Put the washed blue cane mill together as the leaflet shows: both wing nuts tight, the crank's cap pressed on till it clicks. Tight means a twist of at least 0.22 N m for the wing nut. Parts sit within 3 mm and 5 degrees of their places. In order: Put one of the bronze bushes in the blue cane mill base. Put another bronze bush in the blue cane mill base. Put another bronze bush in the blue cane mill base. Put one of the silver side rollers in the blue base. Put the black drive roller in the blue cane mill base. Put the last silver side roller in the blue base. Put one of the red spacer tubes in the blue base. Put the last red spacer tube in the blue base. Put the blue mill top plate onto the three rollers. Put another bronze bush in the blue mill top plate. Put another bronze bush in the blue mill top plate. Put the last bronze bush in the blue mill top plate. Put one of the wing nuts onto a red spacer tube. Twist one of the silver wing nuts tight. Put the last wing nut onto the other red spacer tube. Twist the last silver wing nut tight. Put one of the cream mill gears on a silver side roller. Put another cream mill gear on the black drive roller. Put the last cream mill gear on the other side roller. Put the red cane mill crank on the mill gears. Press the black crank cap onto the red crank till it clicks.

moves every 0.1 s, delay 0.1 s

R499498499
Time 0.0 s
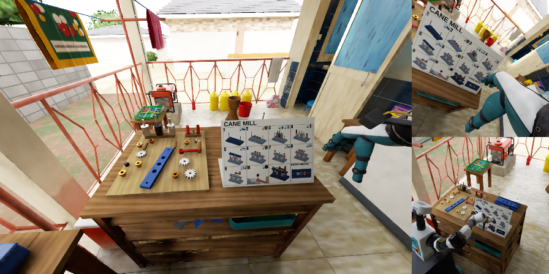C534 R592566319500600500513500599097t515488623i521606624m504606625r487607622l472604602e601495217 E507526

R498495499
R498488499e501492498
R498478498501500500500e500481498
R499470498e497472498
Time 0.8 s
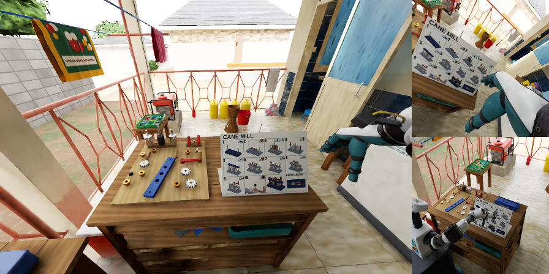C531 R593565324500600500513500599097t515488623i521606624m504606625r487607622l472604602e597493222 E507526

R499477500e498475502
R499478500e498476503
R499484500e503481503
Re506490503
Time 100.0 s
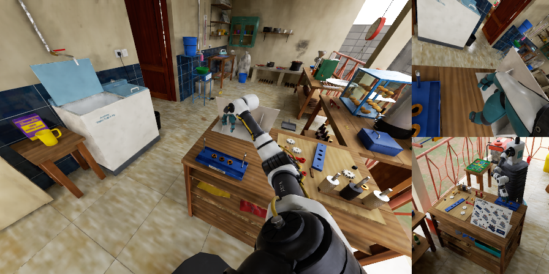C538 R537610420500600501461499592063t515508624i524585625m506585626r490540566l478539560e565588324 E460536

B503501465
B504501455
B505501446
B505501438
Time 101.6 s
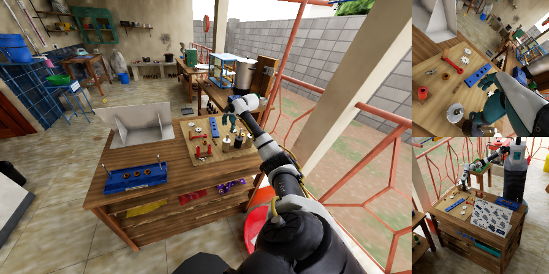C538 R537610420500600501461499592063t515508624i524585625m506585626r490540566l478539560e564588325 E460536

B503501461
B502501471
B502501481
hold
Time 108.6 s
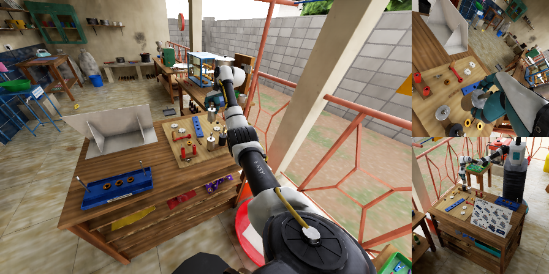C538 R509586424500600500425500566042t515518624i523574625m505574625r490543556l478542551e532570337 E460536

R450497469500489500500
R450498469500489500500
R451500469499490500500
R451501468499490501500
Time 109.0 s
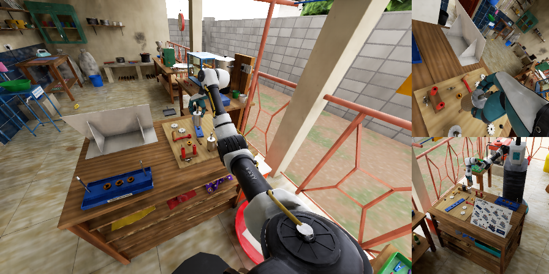C538 R489587413500600501416500554042t514518624i523575625m505574626r490543556l478542551e525578335 E460536

R451503467500490501500
R452504467500490500500
R453505467500490500500
R453504467500490500500
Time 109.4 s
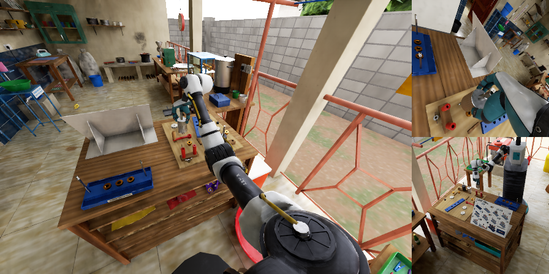C538 R470590401500600500409500542042t514518624i523575625m505574626r490543556l478542551e515585331 E460536

R453505467500490501500
R453505467500490501500
R454506466500490500500
R454507465500489500500
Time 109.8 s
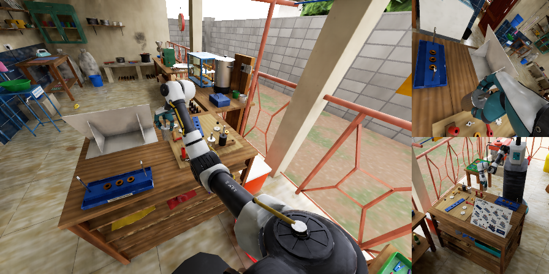C538 R451594389499600500404499529042t514518624i523575625m505574626r490543556l478542551e503590325 E460536

R454508464500489500500
R455509465500489500500
R457510464500489500500
R459512463500489500500
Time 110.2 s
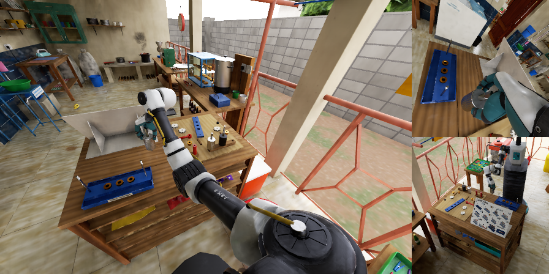C538 R433600376500600500401500514042t514518624i523575625m505574626r490543556l478542551e490592316 E460536

R462515461500488501500
R466519458500488501500
R473523459500488500500
R478525462500488500500
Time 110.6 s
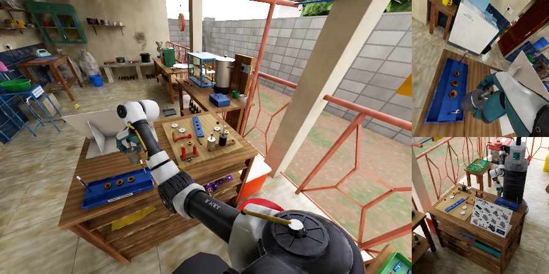C538 R419609361500600500400500498042t514518624i523575625m505574626r490543556l478542551e481595306 E460536

R484523471500491500500
R490519481500494500500
R496512491
hold
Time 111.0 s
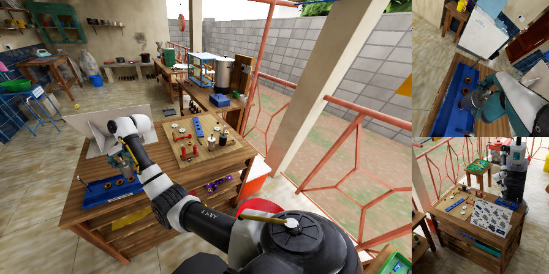C538 R413619351500600499401500487042t514518624i523575625m505574626r490543556l478542551e478600298 E460536

hold
R500494498501500501500
hold
hold
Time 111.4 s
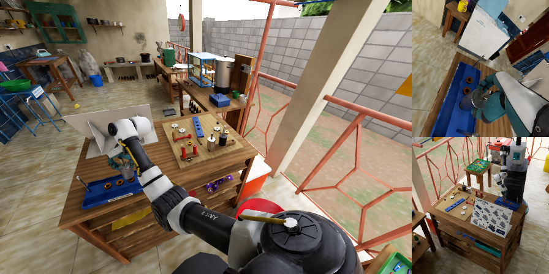C538 R413620351499600500401499487042t514518624i523575625m505574626r490543556l478542551e478601297 E460536

hold
hold
R500495499
R500495500
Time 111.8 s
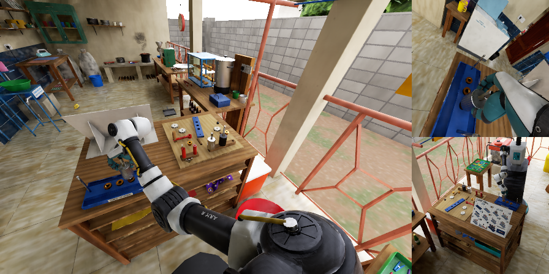C538 R413620351499600500401499487042t514518624i523575625m505574626r490543556l478542551e478601297 E460536

hold
hold
hold
R501497498500501499500
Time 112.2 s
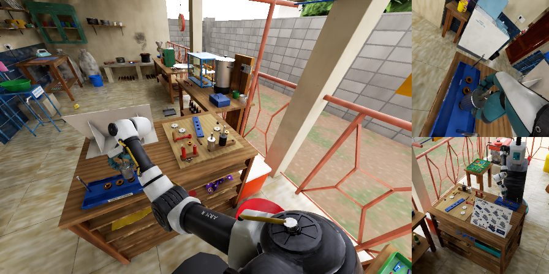C538 R413621351499600500401499487042t514518624i523575625m505574626r490543556l478542551e478601297 E460536

R501500498
R500503498500501500500
R500504498t504534489m500483494
R500506498
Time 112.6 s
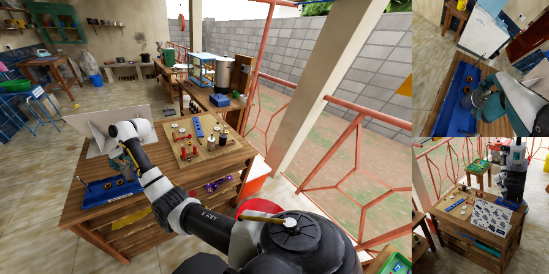C538 R413623351500600500401500488042t514518624i523575625m505574626r490543556l478542551e479602297 E460536

R500507498
R500506498
R500504499
hold
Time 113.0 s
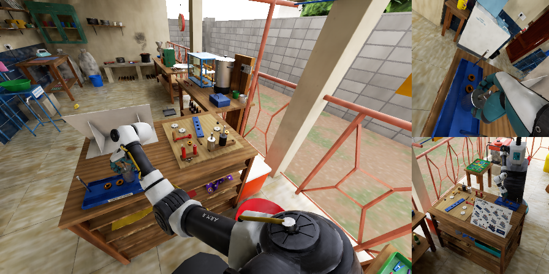C538 R413627351500600500401500488042t514518624i523575625m505574626r490543556l478542551e480603296 E460536

hold
R500495498
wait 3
R500498498t503526493i499486497m500487496
Rt501509499i500495499m500495499
R501497498t500499500i500501500m500501500
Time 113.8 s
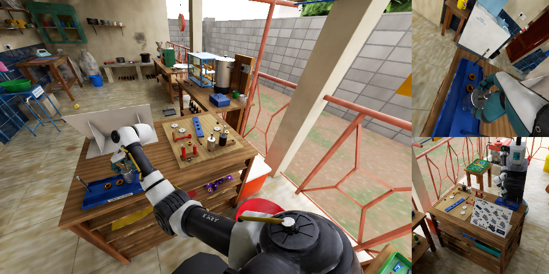C538 R413628351500600500401500488042t515518624i524575625m505574626r490543556l478542551e480604295 E460536

Rt500497500i500503500m500503500
Rt500496500i499505500m500505500
Rt500492500i500509500m500509500r500498504l501498502
Rt500495500i500506500m501506500r500499503l500499503
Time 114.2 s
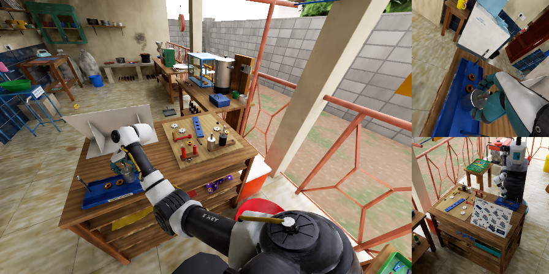C538 R413628351499600500401499488048t515515624i524578625m505578626r490543556l478542551e480604296 E460536

Rt500498500i500502500m501502500r500498507l501498506
R500497499r500500504l500499503
R500488499m500499499r500499503
R500478498t500501500r500500502l501499503
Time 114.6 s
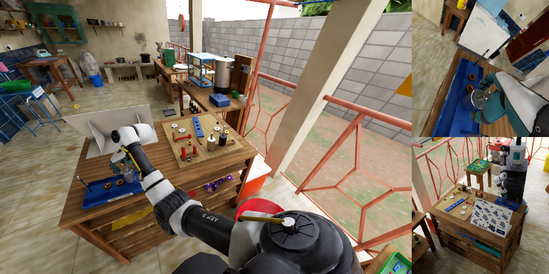C538 R413628351500600500401500488058t515510624i524583626m506583626r490541562l479540556e480604296 E460536

R500472498r500500502l501499503
R500470498r500500502
R500471499r500500502
R501472500t500497500i500503500m500503500l500500501
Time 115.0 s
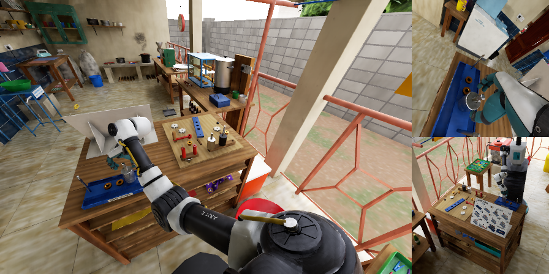C538 R413619351500600500401500488057t515511624i523583626m506582625r490541564l479539559e478601297 E460536

R509478504500502499500r500499501
R519484510500504500500i500502500
R532488517500506500500
R542490523500507500500
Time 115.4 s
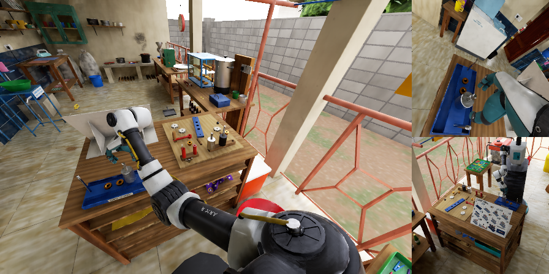C538 R416610353500600500400500491062t515509624i523585626m506585625r490540566l479539560e478598300 E460536

R547491527500509500500
R550493528500509500500
R550493529500509500500
R550493529500509499500
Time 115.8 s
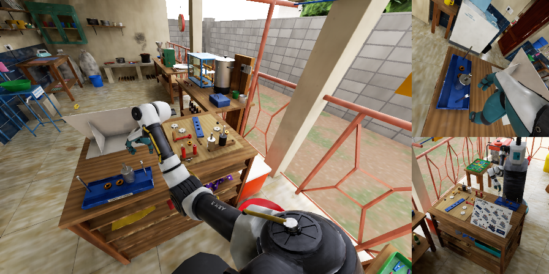C538 R434607364499600500400499502062t515508624i523585626m506585625r490540566l479539560e490602309 E460536

R550494528500509499500
R550494528500509500500
R550494528500509500500
R551494529500509500500
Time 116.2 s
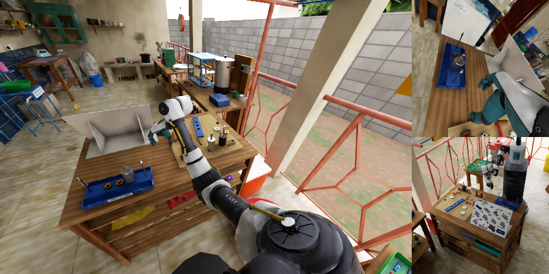C538 R454605375500600500401500514062t515508624i523585626m506585625r490540566l479539560e507603318 E460536

R550494529500509500500
R550494529500509500500
R550495528500509500500
R550495528500509500500
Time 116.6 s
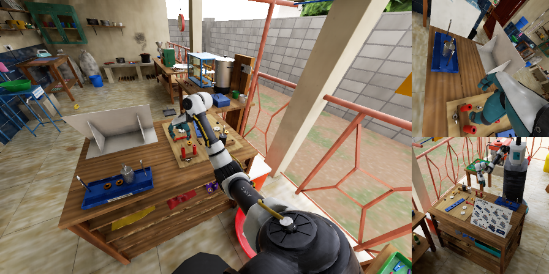C538 R474604387500600500404500527062t515508624i523585626m506585625r490540566l479539560e526600325 E460536

R551496528500509500500
R550496528501508500500
R550498529501508500500
R550499529500508500500
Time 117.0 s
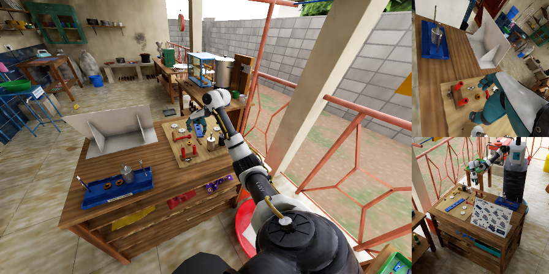C538 R494603399500600500407500538062t515508624i523585626m506585625r490540566l479539560e543594328 E460536

R550500529500508500500
R550500529501508499500
R549500528501508499500
R546500527501508500500
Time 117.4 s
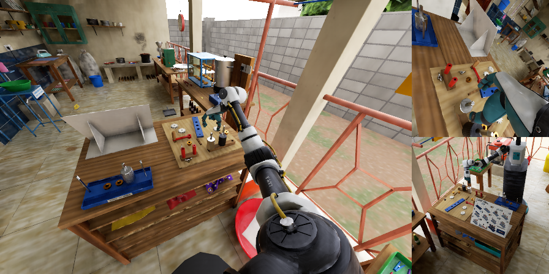C538 R514604411500600500412500548062t515508624i523585626m506585625r490540566l479539560e551586330 E460536

R538500521500507500500
R528499515501506499500
R515498507501503499500
hold
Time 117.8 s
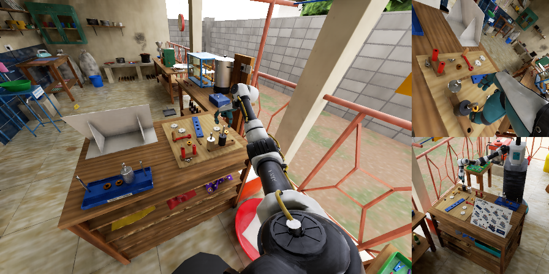C538 R530604421499600500417500556062t515508624i523585626m506585625r490540566l479539560e551579333 E460536

hold
R499498498
hold
hold
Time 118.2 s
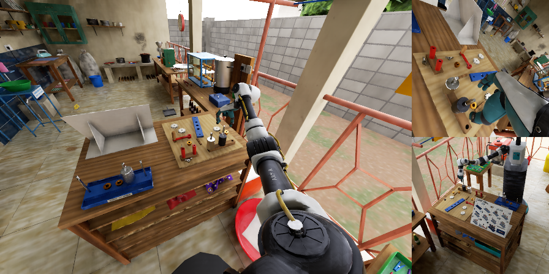C538 R531604422500600500418500557062t515508624i523585626m506585625r490540566l479539560e551578333 E460536

R500504497
R500510496
R500518496
R500523497
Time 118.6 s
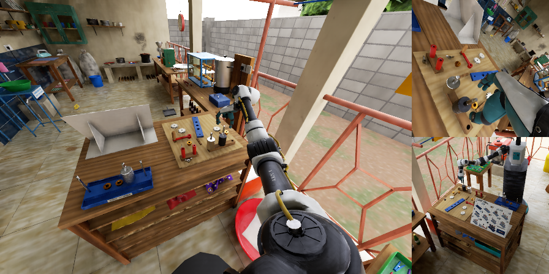C538 R531607421500600500418500557062t515508624i523585626m506585625r490540566l479539560e551579333 E460536

R500526498
R499527498
R499526498
R500526498
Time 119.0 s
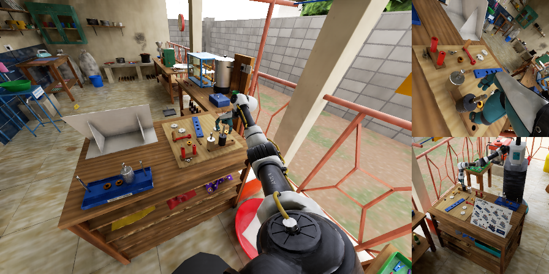C538 R531618421500600500418500557062t515508624i523585626m506585625r490540566l479539560e552583331 E460536

R501524498
R500521497
R500513497
hold
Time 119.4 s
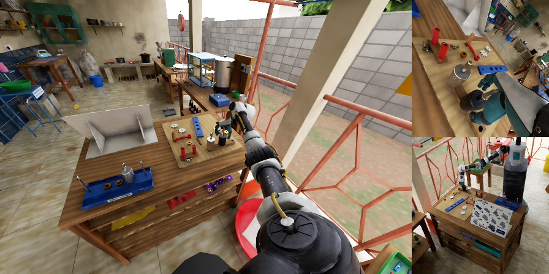C538 R531628421500600500418500557062t515508624i523585626m506585625r490540566l479539560e551586330 E460536

hold
Rt500505500i500496500m500495500
hold
Rt500505500i500496500m500495500
Rt500504500i500495500m500495500
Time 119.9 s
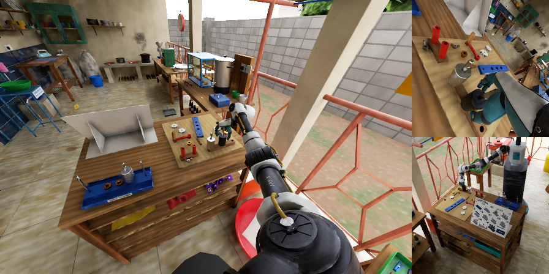C538 R531629421500600500418500557056t515511624i523582626m506582625r490540566l479539560e551587330 E460536

Rt500504500i500495500m500495500
Rt500504500i500495500m500495500
Rt500504500i500495500m500496500
Rt500499500i500495500m500499500
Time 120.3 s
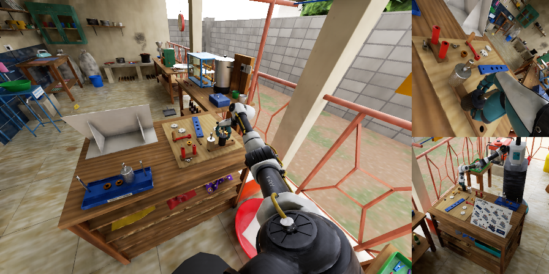C538 R531629421500600500418500557046t515516625i523576626m506576625r490540566l479539560e551587330 E460536

Rt500501500i500499500
Rt501514498i500494499m500494499r500500499l500501499
Rt502527494i499488498m500488497r500500497l501500497
Rt503535490i498483496m500484495
Rr500500497l501500497
Rt503535489i498481495m499482494r500500497l501500497
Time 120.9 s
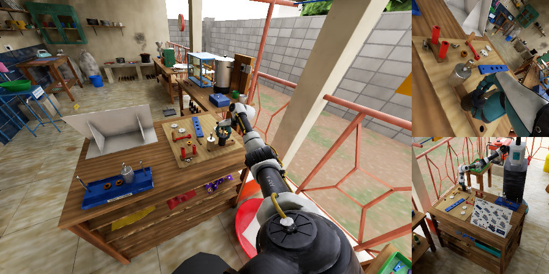C538 R531629421500600500418500557042t515518624i524575626m506574625r490540563l479539557e551586330 E460536

hold
Rr500500497l500500498
R499497497r500500497l500500498
hold
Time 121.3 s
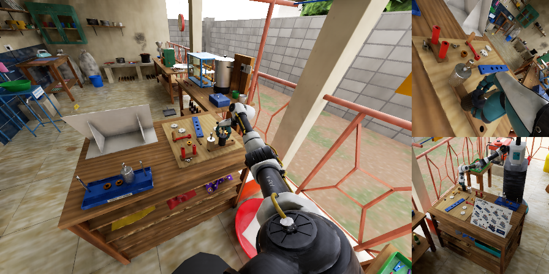C538 R531629421500600500418500557041t515518624i524574625m505574625r490540560l479539554e551587330 E460536

hold
R499491497r500501498l500501499
R499485497
R499479498
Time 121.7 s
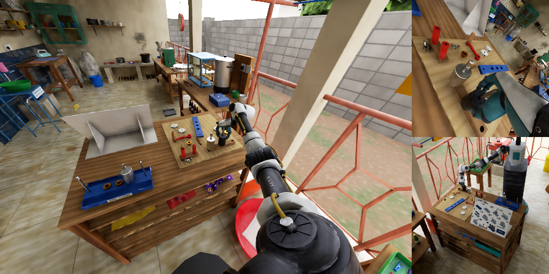C538 R531629421500600500418500557041t515518624i524574625m505574625r491540558l479540552e551587329 E460536

R499473498r499501499l500501499
R496462498
R491454499500501500500
R481449502500503500500r500502499l500501499
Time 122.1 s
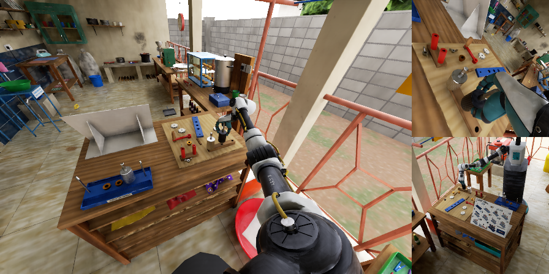C538 R530619421500600500418500557041t515518624i524574625m505574625r490541556l478541551e552585330 E460536

R471452503500504500500
R461456504501505500500
R456461502501505500500
R452469496500504500500
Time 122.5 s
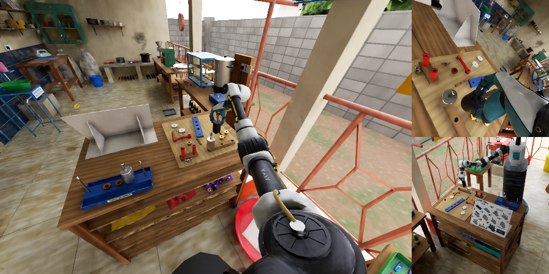C538 R518603423500600500421500561041t515518624i524574625m505574625r490543556l478542551e543580334 E460536

R450475490500503500500
R449482483500502500500
R449486478501502500500
R452491475
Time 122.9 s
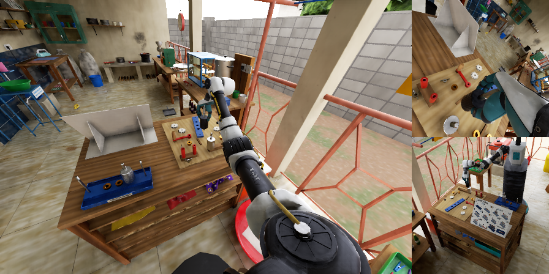C538 R498596420500600500424500565041t515518624i524574625m505574625r490543556l478542550e530580335 E460536

R454492475500501500500
R463494479
R473495484
R486496490
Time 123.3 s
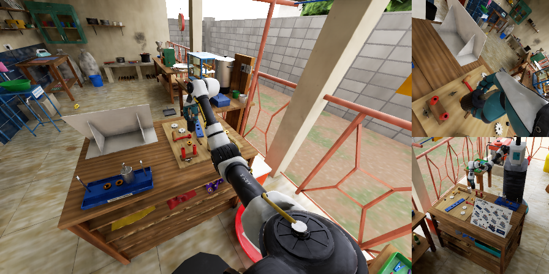C538 R482595412500600500425500566041t515518624i524574625m505574625r490543556l478542550e520586331 E460536

R495495494
hold
hold
hold
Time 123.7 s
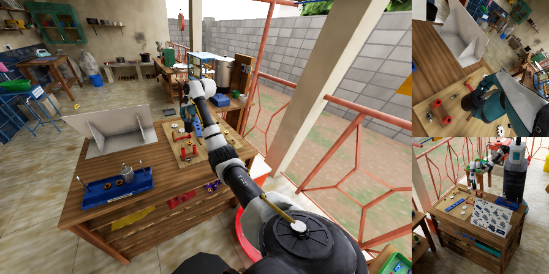C538 R479595410500600500424500566041t515518624i524574625m505574625r490543556l478542550e518587330 E460536

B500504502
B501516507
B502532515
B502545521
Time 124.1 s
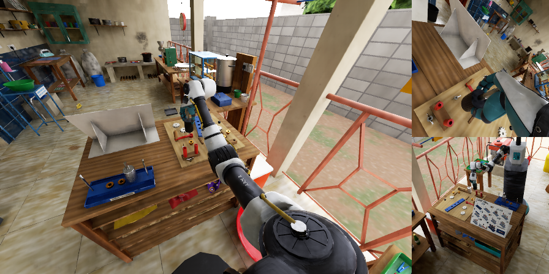C539 R479595410500600499425500566041t515518624i524574625m505574625r490543556l478542550e517587330 E460536

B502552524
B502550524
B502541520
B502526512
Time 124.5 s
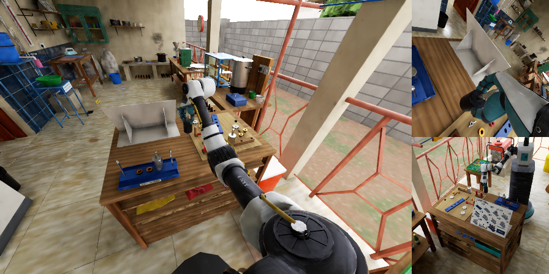C538 R479593410501600501424500565018t516533622i523565624m505566623r490543556l478542550e522587333 E460536

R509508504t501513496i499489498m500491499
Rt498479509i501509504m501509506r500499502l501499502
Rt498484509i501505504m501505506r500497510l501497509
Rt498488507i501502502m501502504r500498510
